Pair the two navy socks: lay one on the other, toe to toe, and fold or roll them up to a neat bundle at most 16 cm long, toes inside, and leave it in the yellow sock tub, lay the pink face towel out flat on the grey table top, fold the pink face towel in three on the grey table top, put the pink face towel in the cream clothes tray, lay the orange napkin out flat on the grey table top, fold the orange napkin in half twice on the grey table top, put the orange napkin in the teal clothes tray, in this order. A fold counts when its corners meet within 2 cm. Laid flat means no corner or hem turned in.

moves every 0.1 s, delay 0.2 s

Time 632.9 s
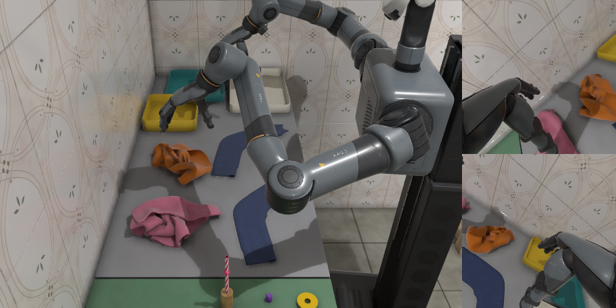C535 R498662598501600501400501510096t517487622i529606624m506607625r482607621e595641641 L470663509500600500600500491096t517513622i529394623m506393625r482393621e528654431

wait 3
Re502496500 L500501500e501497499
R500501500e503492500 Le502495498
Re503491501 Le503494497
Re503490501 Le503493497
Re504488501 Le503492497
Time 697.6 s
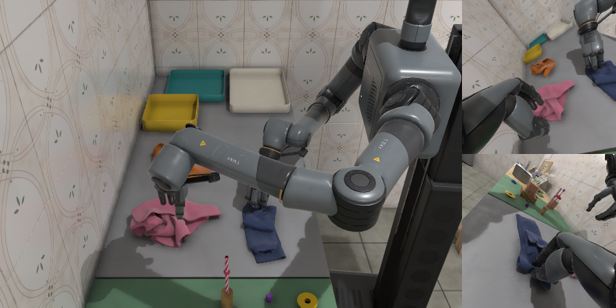C535 R521727498494599490454488412001t516535625i524552625m506554625r487550621e585693598 L467686452500600500525500403036t517479623i526427625m506427625r485427621e553635400

hold
Ri498480491
hold
hold
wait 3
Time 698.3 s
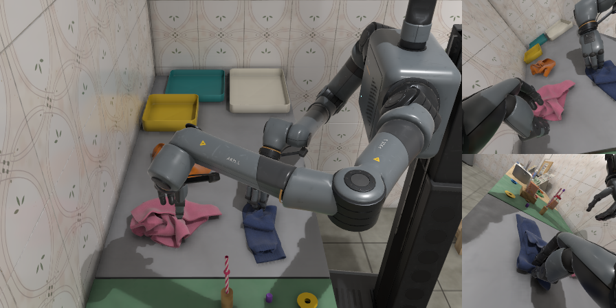C535 R521727498494599490454488412000t516537625i524554626m506554626r487549622e585693598 L467686452500600500525500403036t517479623i526427625m506427625r485427621e553635400

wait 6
R500499500501499499500
R499497500502499499500
R499494498503498498500
R499489496504496497500
R499486494504495498500
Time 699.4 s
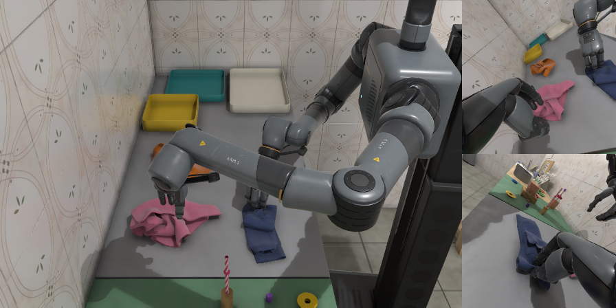C535 R521725498496600493456492410000t516537625i524554626m506554626r487548621e583693597 L467686452500600500525500403036t517479623i526427625m506427625r485427621e553635400

R499486493505495498500m500488494
R499487492505494498500
R499487490504494498500
R499487489504494498500
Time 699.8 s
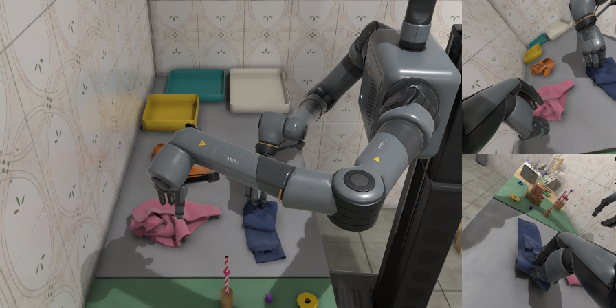C535 R521720496499600499463499407000t516537625i524554626m506554626r487548621e574690594 L467686452500600500525500403036t517479623i526427625m506427625r485427621e553635400

R500488488504494498500
R500489487504493499500
R500491487504493499500
R500492487504493499500
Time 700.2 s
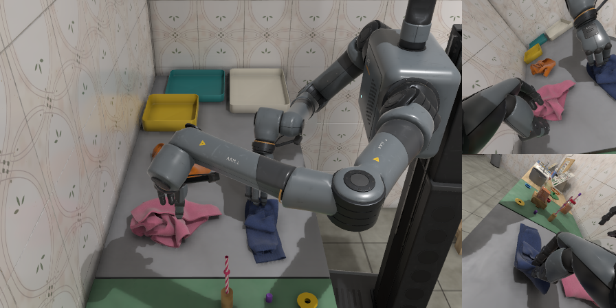C535 R521715491501600505472505404000t516537625i524554626m506554626r487548621e566687589 L467686452500600500525500403036t517479623i526427625m506427625r485427621e553635400

R500493486504492499500
R500494485504492499500
R500495484504492499500
R500496487503494499500
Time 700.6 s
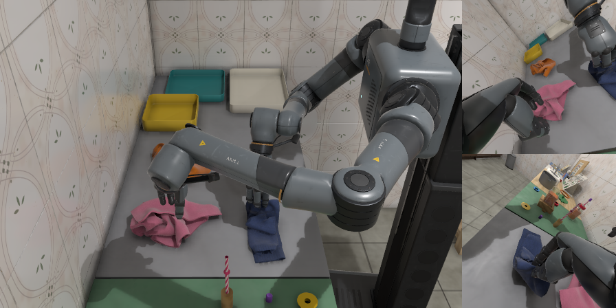C535 R521712485501599512483512402000t516537625i524554626m506554626r487548621e558683582 L467686452500600500525500403036t517479623i526427625m506427625r485427621e553635400

R500497492502496500500
R500498496
R500499499500499500500
hold
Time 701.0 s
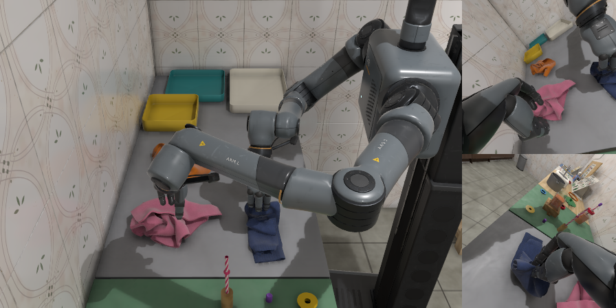C535 R521710481501599515490515402000t516537625i524553626m506554626r487548621e555680578 L467686452500600500525500403036t517479623i526427625m506427625r485427621e553635400

hold
hold
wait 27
R500499497501499500500
R500499494501497500500e491491497
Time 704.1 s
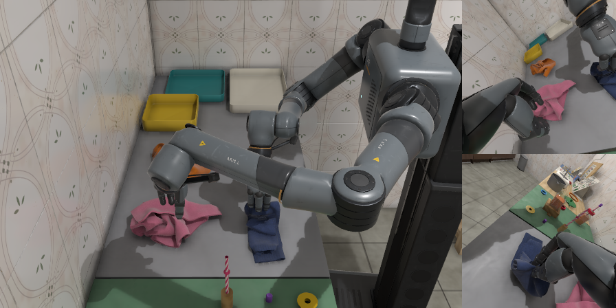C535 R521710481501599515490515402000t516537625i524553626m506554626r487548621e555680578 L467686452500600500525500403036t517479623i526427625m506427625r485427621e553635400

R500498490502495500500
R500498488503494500500e486486491
R501498486503494500500
R501498486503493500500
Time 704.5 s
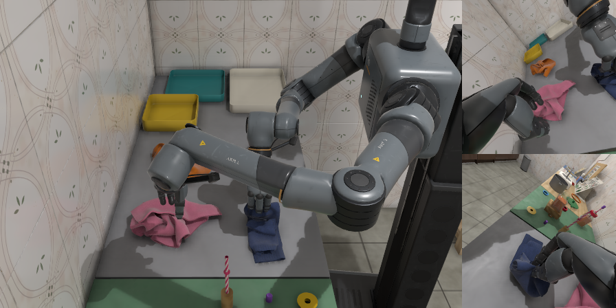C535 R521710478500598518495518402000t516537625i524553626m506554626r487548621e550676574 L467686452500600500525500403036t517479623i526427625m506427625r485427621e553635400

R502498485503492500500
R501499484503492500500
R501501484504493501500
R502502485505493501500
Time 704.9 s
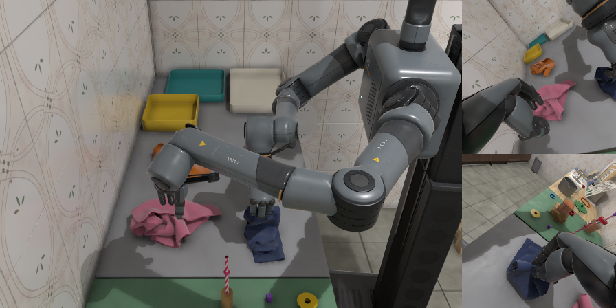C535 R521709471498597523507523403000t516537625i524553626m506554626r487548621e547671567 L467686452500600500525500403036t517479623i526427625m506427625r485427621e553636400

R502504484505493501500
R502506484505493501500
R502507485504493501500e495485480
R502508486504493501500e493480482
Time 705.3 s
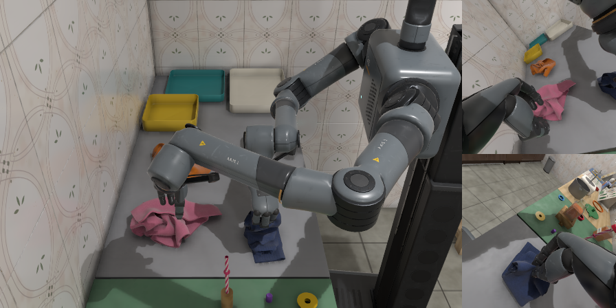C535 R521711465494596529516530406000t516537625i524553626m506554626r487548621e545667557 L467686452500600500525500403036t517479623i526427625m506427625r485427621e553636400

R502509487504494501500
R502510489504495501500e497486482
R502510490504495502500e496484483
R502510491504495502500e498484483
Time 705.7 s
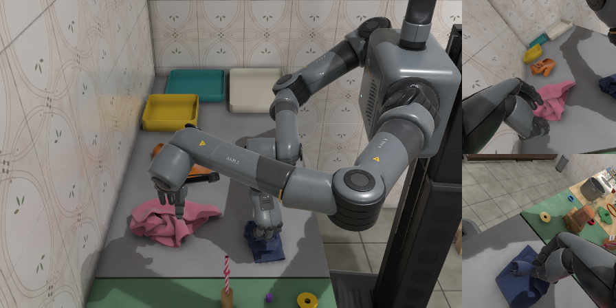C535 R522715459490593535524536410000t516537625i524553626m506554626r487548621e543660549 L467686452500600500525500403036t517479623i526427625m506427625r485427621e553635400

R502511492504496501500e501488482
R501511493503496501500
R502509494502497501500e502493487
R502507496502498501500
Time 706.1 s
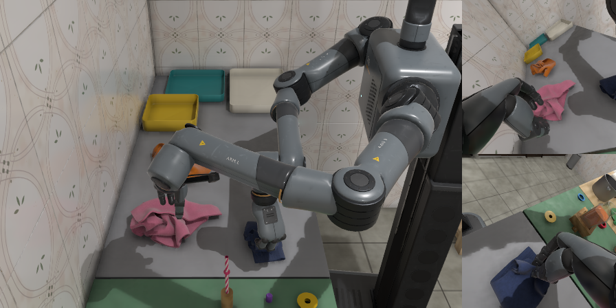C535 R523719456486591540529542414000t516537625i524553626m506553626r487548621e543655541 L467686452500600500525500403036t517479623i526427625m506427625r485427621e553635400

hold
hold
hold
R501499498499501500500t504530487i499484493m500492495r500503501e498495500
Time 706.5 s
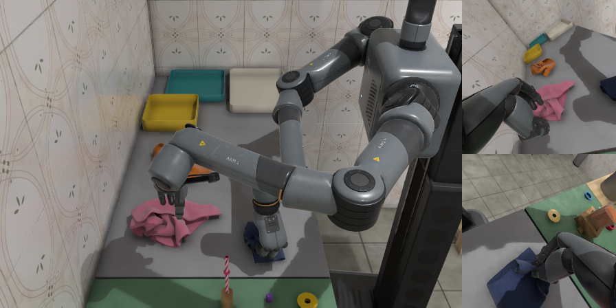C535 R523722454484589542531545416000t516537625i524553626m506553626r487548621e544653539 L467686452500600500525500403036t517479623i526427625m506427625r485427621e553635400

R501499496498501499500t502509496i500504500m500506499r499514502
R501497495497502499500t500483499i502518500m500520500r498526502e497493500
R502496495496503499500t501477500i502523500m500522500r498527501
R501495498495505499500t500470500i502520499m500519499r499516499e492491509
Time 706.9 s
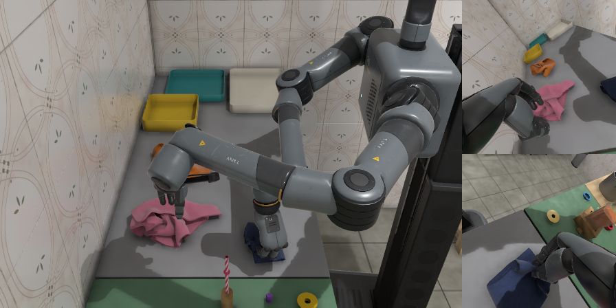C535 R524721453485590540530543415002t517539624i524557626m506557625r487556622e543651539 L467686452500600500525500403036t517479623i526427625m506427625r485427621e553635400

R500495501494506498500t500484500i501514499m500512499r499507498e489489514
R499494502493506498500t500494499i501506499r499505498e489488517
R498493503492506498500m500502500e490487518
R498491504492506498500t500501500e490485518
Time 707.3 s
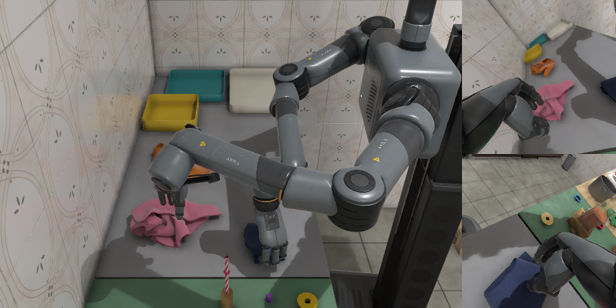C535 R524719452489594534525535410052t517512624i527580625m506580624r485577622e539647544 L467686452500600500525500403036t517479623i526427625m506427625r485427621e553636400

R500491504493506498500e491486517
R500492504494505499500r500501500
R499493503496504499500
R500497502498502499500
